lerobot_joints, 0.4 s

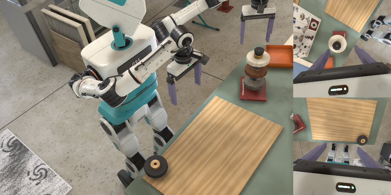R joints 115 4 -74 66 108 -115 70, 440 5 357, 0 0 -100, 0 -100 0, 128. L joints 128 63 -100 73 102 -115 -36, 448 467 325, 4 -5 -100, -74 -67 0, 102. Torso joints 382. Camera 982 -548 1166, -57 39 -72, 68 72 -15
{"right_j1.pos": 115.4, "right_j2.pos": 3.6, "right_j3.pos": -74.4, "right_j4.pos": 65.7, "right_j5.pos": 107.9, "right_j6.pos": -114.9, "right_j7.pos": 69.6, "right_grip.pos": 100, "left_j1.pos": 127.9, "left_j2.pos": 63.5, "left_j3.pos": -99.8, "left_j4.pos": 73.3, "left_j5.pos": 102.2, "left_j6.pos": -115.2, "left_j7.pos": -35.6, "left_grip.pos": 80, "t1.pos": 381.6}

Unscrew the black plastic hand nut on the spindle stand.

{"right_j1.pos": 115.3, "right_j2.pos": 3.7, "right_j3.pos": -74.4, "right_j4.pos": 65.8, "right_j5.pos": 107.9, "right_j6.pos": -114.8, "right_j7.pos": 69.6, "right_grip.pos": 100, "left_j1.pos": 129.8, "left_j2.pos": 59.6, "left_j3.pos": -105.8, "left_j4.pos": 69.9, "left_j5.pos": 102.3, "left_j6.pos": -114.5, "left_j7.pos": -53.4, "left_grip.pos": 77, "t1.pos": 382.1}
